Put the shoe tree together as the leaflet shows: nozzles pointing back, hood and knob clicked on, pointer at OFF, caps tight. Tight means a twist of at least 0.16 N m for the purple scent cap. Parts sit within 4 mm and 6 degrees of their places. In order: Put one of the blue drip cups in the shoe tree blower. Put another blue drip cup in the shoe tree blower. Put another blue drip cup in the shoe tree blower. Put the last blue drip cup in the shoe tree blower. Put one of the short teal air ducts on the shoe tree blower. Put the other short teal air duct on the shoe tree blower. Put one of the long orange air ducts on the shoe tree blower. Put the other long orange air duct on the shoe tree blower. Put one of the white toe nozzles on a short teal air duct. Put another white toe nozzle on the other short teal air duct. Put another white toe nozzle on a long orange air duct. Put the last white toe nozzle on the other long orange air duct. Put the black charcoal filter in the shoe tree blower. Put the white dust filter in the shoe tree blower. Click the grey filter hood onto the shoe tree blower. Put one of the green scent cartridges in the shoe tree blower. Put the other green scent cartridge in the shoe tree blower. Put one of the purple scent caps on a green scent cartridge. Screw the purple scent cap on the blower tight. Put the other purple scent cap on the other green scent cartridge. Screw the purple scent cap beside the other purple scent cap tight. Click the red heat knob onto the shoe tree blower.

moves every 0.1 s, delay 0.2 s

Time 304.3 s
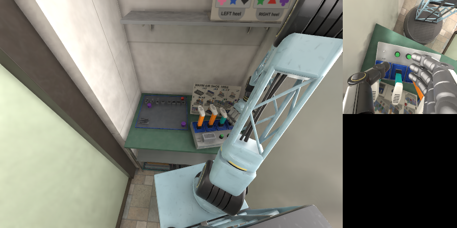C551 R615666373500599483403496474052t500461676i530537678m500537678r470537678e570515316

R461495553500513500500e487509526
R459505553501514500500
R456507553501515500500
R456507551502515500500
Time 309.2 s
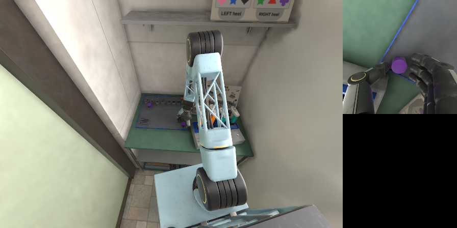C551 R530729409495600501455497589052t500461676i530537678m500537678r470537678e531552366

Rt500502500i500498500m500498500r500498500
Rt500505500i500495500m500495500r500495500
Rt500509500i500491500m500491500r500491500
Rt500505500i500495500m500495500r500495500
Rt500505500i500495500m500495500r500495500
Rt500501500i500501500m500499500r500500501
Rt500509498i500496499m500495499r500496499
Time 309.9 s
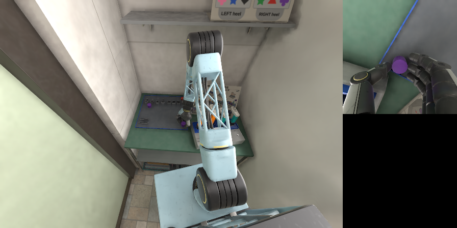C551 R530729409495600501455497589039t500468676i530530678m500530678r470530678e531552366

Rt500517495i500492498m500491498r500492498
Rt500520493i500490498m500489497r500490497
Rt500514495i500494499r500494498
Rt500511497i500496499m500486497r500496499
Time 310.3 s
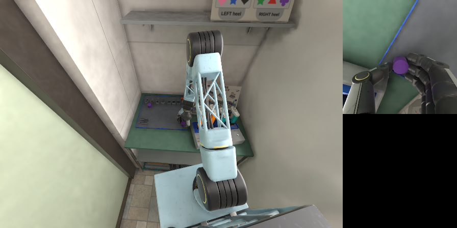C551 R530729409495600501455497589035t500474674i530523676m500533679r470523676e531552366

Rt500506499i500499500m500486497r500500501
Rt500504500i500501501m500487498r500501501
Rt500502500i500503501m500488498r500503501
R500493500t500501500i500504501m500490498r500504501
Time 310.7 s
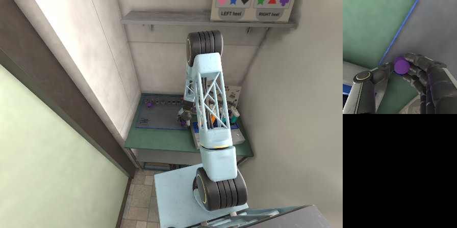C551 R530729409495600501455497589036t500474675i530521676m500533679r470520676e531552366

R500483500t500501500i500504501m500492498
R500466499t500501500r500503501
R501451499t500501500i500502501r500502501
R502438500m500494499
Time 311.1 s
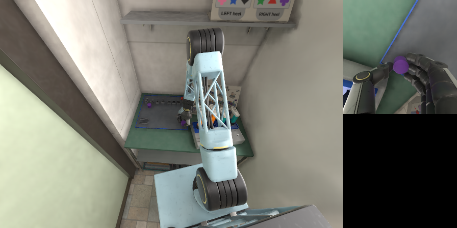C551 R530722408495600501455497589037t500471676i530525677m500531679r470524677e531547362

R503432500i500501500r500501500
R504430499t500502499
R508430497i500501500e499463450
R516433492
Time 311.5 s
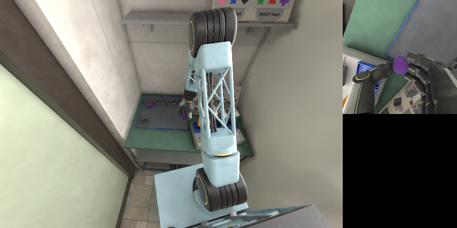C551 R531696408494600501455496589037t500470676i530526678m500531679r470525678e530530344

R525438486t500504499m500493499
R536445481t500505499i500499500r500499500
R544452477499499500500t500506498m500493498
R549461473
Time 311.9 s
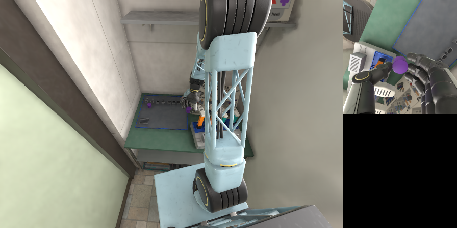C551 R540671403494600502455496589037t500470676i530526678m500530679r470525678e534517324

R552469471t500505499
R555478470
R557484470
R559492469
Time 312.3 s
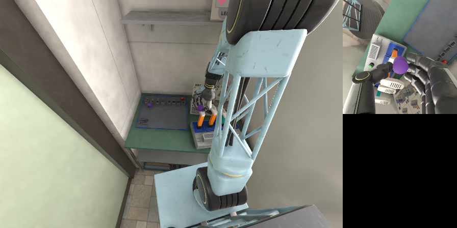C551 R560657392494600501454496589036t500470676i530525678m500530678r470525678e543510309

R560500468t500504499m500494499
R559512467
R557524468
R550537473t500503499
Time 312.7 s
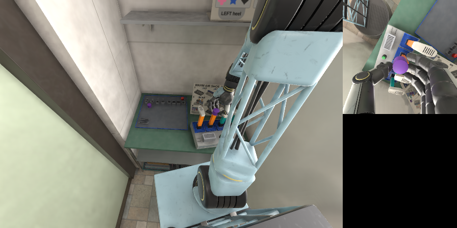C551 R584657379494600501454496589036t500470676i530525678m500530678r470525678e550508304

R541549480
R528560486
R516567489
R507567493e527529550
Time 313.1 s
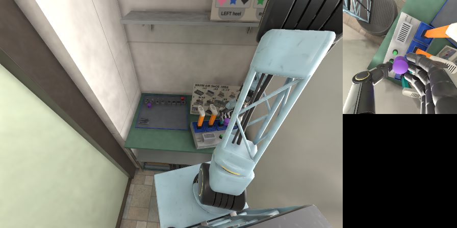C551 R600672371494600501454497589036t500470676i530525678m500530679r470525678e556512312

R503563495
R501552498
R500537500
R500521502
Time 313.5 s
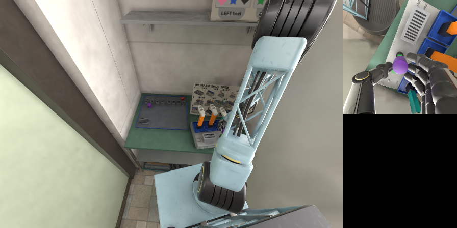C551 R603700367494600500454498589036t500470676i530525678m500530679r470525678e571526335

hold
hold
hold
R499500500
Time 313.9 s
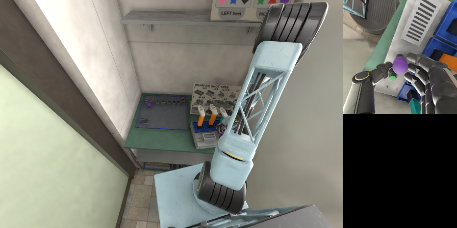C551 R603706368494600500454497589036t500470676i530525678m500530679r470525678e575529339

hold
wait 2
R497503500498499498500
R496505500497499497500
R496505500
